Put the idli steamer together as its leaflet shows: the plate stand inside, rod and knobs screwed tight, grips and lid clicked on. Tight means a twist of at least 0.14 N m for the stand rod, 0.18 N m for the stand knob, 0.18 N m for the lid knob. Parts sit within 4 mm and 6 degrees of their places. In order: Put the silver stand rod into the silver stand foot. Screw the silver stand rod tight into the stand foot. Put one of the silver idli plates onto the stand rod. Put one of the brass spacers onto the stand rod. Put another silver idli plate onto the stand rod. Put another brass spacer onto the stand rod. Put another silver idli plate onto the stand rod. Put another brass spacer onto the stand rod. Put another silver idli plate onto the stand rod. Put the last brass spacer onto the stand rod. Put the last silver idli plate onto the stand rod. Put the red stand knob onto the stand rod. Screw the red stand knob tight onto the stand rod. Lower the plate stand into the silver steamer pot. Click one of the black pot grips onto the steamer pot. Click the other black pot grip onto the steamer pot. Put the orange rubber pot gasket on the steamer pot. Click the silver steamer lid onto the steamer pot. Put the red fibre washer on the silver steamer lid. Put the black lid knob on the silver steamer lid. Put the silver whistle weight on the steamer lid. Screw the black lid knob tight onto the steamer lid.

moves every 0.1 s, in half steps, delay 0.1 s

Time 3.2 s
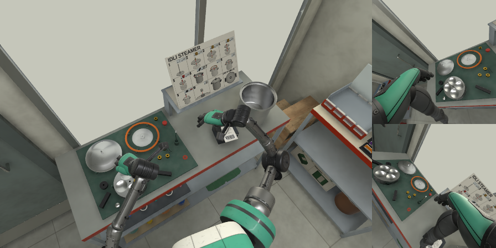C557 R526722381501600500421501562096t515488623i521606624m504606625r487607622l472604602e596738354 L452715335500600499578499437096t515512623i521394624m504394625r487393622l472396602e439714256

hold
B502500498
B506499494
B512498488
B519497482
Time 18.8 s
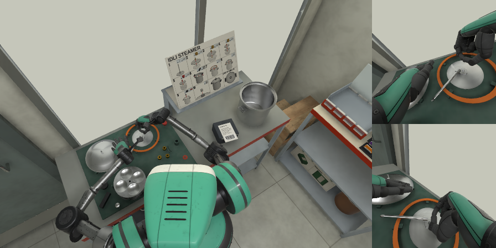C557 R434795423472592473422495563000t518538606i520549607m506545564r490542557l478541552e537777382 L423799396518597518571500430027t556396574i526360601m504346602r483355598l461380589e386753296

Ri500498500
Rt501499504i499505508m500498505
Rt500487514i498522517m499498523r500500502l500500501
Rt498465519i500541518m498521551r500499504
Rt496457512i502542509m499556553l501498505
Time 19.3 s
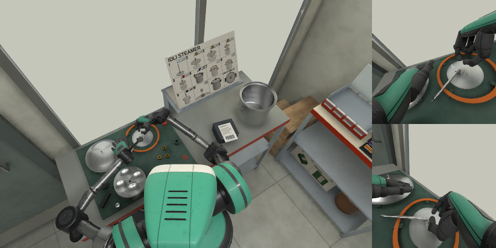C557 R434795423472592473422495563007t518531616i517565621m506541580r490542558l478541552e537777382 L423799396518597518571500430027t556396574i526360601m504346602r483355598l461380589e386753296

Rt500468504i505531500m499555534r500497504l500499503
Rt500483498i505516497m502536509r500498504l501499505
Rt500492498m502517500l501499504
Rm501510499r500500502l501499503
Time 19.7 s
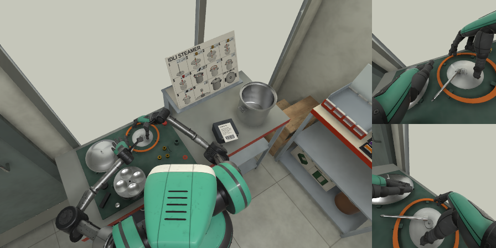C557 R434795423472592473422495563095t516491624i523605625m506598626r490539564l479539557e537777382 L423799396518597518571500430027t556396574i526360601m504346602r483355598l461380589e386753296

Rt499505501i501496501m500497500r500501502 L499498502500502500500
Rt500512501i500490501m500488500 L488496517500514500500
R499500497t500516501i500488501m500488500 L473490536500528500500e495482502
R495498491510496493500t500512500i500489500m500489500 L456484559500546500500e496474509
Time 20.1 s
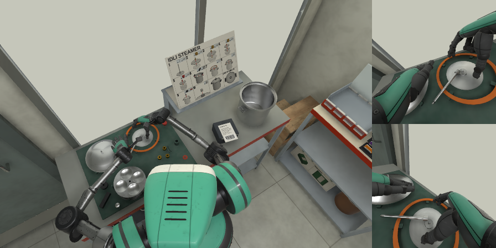C557 R434795423472592473422495563084t515498625i524597626m506595625r490540566l479539559e537777382 L421799398519597517566499425027t556396574i526360601m504346602r483355598l461380589e386753296

R490498484523492484500t500511500i500490500m500488500 L444478575500558500500
R482496472538486475500t500513500i500490500m500488500 L438474582503562499500
R477498463546480471500t500513500i500490500m500488500 L440474578503560499500
R477498459553478467500t500510500i500489500m500488500 L454478562504548500500
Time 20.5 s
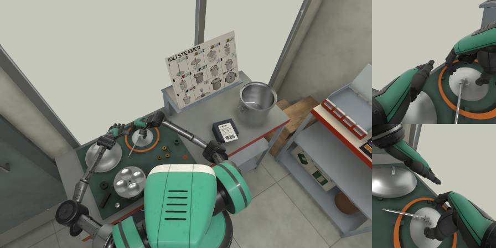C557 R432795420486599491417493555054t515514625i524584626m506581625r490540566l479539559e535776383 L410795413525597506530498405027t556396574i526360601m504346602r483355598l461380589e387748301

R477498459553478465500t500509500i500489500m500488500 L470484541504532500500
R477500459553478465500t500508500i500488500m500495500 L485494519502516501500
R480502462548480467500t500503500i500494500m500496500 L495496506502506501500
R485514471534486478500m500499500
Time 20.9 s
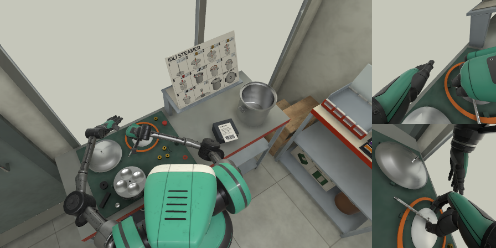C557 R428795413509595529408497539030t515525625i524570626m506569626r490540566l479539559e529772384 L405793421526597502510499400027t556396574i526360601m504346602r483355598l461380589e392747311

R492524483518492489500t500504499i500497499m500496499r500500499 L500500500
R499522493507496494500t500501500i500498500m500499500r501500500
Rt500501500i500499500r501500500
Rr500500501
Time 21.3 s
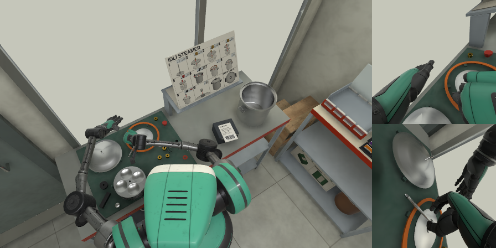C557 R427798410515590542406500534025t515526624i524567626m506567625r491540566l479539559e526772383 L405793421526597503510500400027t556396574i526360601m504346602r483355598l461380589e392747311

Rr499500500
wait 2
R499516502
R499532502
R497536501499502502500
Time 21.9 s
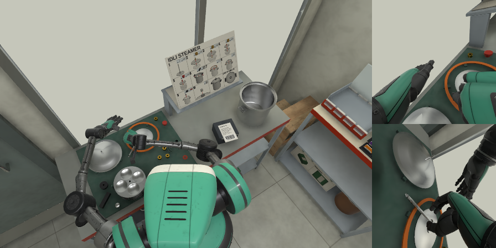C557 R426799410515590542406500534026t515526624i524567626m506567626r490540566l479539559e526772383 L404793421526597503510500400027t556396574i526360601m504346602r483355598l461380589e392747311

R500528500
R501518498502500501500
hold
R500500500
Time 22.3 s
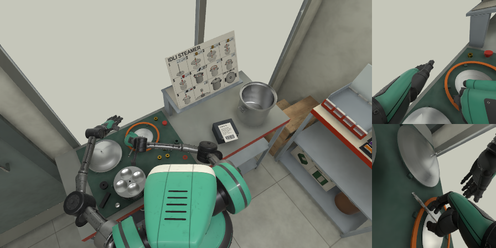C557 R426806410515590542406499534026t515526624i524567626m506567626r490540566l479539559e526774381 L404793421526597503510500400027t556396574i526360601m504346602r483355598l461380589e392747311

hold
Rt500503500i500496500m500497500
Rt500505500i500494500m500495500
Rt500505500i500494500m500494500
Rt500505500i500494500m500494500
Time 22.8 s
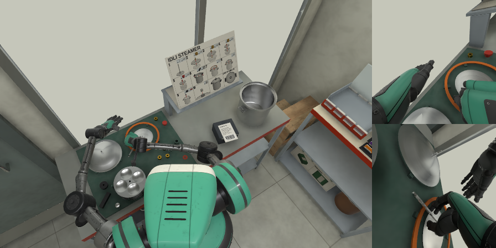C557 R426806410515590542406499534020t515529624i524564626m506564626r490540566l479539559e526774381 L404793421526597503510500400027t556396574i526360601m504346602r483355598l461380589e392747311

Rt500504500i500494500m500494500
Rt500504500i500494500m500494500
Rt500505500i500494500m500494500
Rt500505500i500494500m500494500
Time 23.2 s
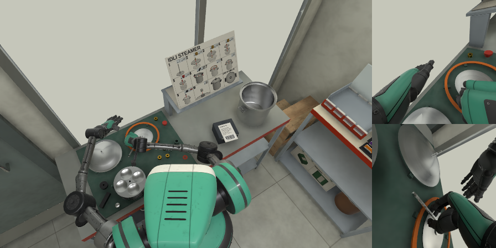C557 R426806410515590542406499534008t515534624i524557626m506557626r490540566l479539559e526774381 L404793421526597503510500400027t556396574i526360601m504346602r483355598l461380589e392747311

Rt500501499i500497499m500499499
R500498500t500506498i499497498m500497498r500500499
R500494500t501512496i498495497m500495496r500500497l500500498
R500486500t502516495i499497498m499494497l501500497
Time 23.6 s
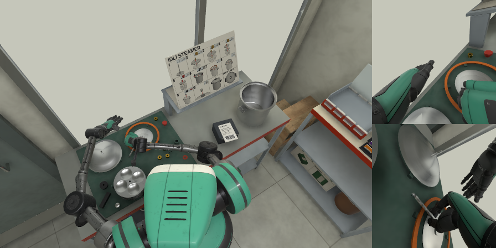C557 R426806410515590542406499534002t515535625i523550625m506554625r490540566l479539559e526774381 L404793421526597503510500400027t556396574i526360601m504346602r483355598l461380589e392747311

R501482498i500499498m499494497r500500497
R501476498t502517494i500497498m499493497r500500497l501501497
R500472500i499495497r500500497
R500468500t500513495r500500497l500500498
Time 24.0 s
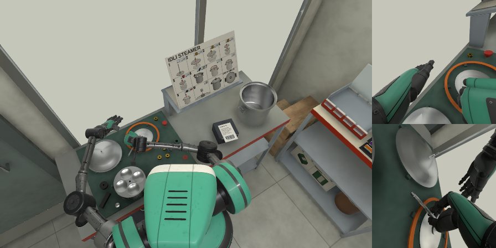C557 R426802410515590542406499534000t516539624i524551625m506553625r490540562l479539555e526773382 L404793421526597503510500400027t556396574i526360601m504346602r483355598l461380589e392747311

R500468500t500512496m500492497r500501497l500500498
R500478500t501509497i498494498m500496499l500500498
Rr500501498l500501498
Rr500501498
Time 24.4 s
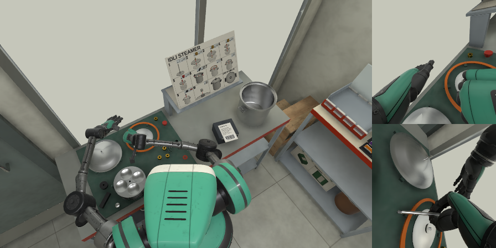C557 R426797410515590542406499534000t515542623i523550625m506549624r490541558l479540553e525772383 L404793421526597503510500400027t556396574i526360601m504346602r483355598l461380589e392747311

Rl500501499
Rr500501499l500501499
hold
R500500500r499501499l500501499
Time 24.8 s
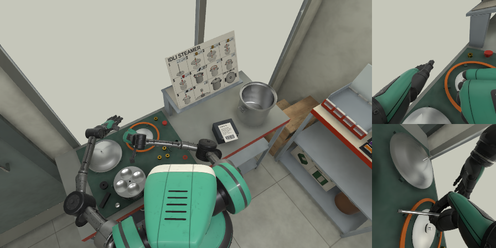C557 R426797410515590542406499534000t515542623i523550625m506549624r490542557l478541551e525772383 L404793421526597503510500400027t556396574i526360601m504346602r483355598l461380589e392747311

R499508502r499501499e503496503
R499516506
R501522512
R501524512r500501500
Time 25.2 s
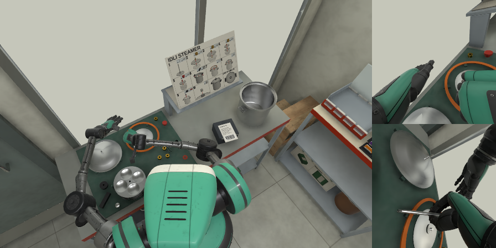C557 R426799411515589542406499534000t515542623i523550625m506549624r490542556l478542551e525771383 L404793421526597503510500400027t556396574i526360601m504346602r483355598l461380589e392747311

R500524509
R499524506
R499522506
R500516504
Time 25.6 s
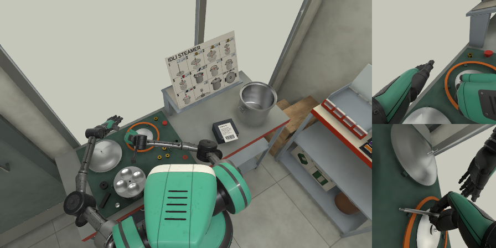C557 R426805413515590542406500534000t515542623i523550625m506549624r490543556l478542551e526773382 L404793421526597503510500400027t556396574i526360601m504346602r483355598l461380589e392747311

R499508502
R502506501i499494498
hold
R502506501500500500500
Rm500496498
